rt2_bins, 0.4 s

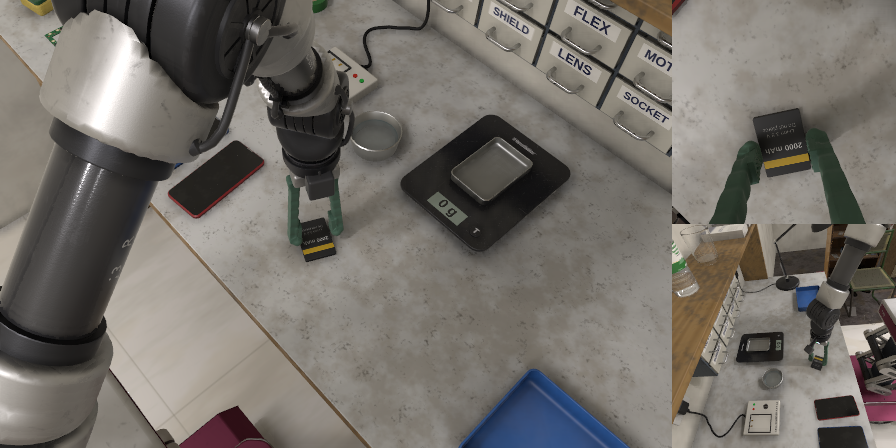R 488 156 29, 0 0 -100, 91 -42 0, 42. Camera 179 -234 808, 36 41 -84, 75 -67 0

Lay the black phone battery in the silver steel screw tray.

0 127 129 123 128 128 128 109
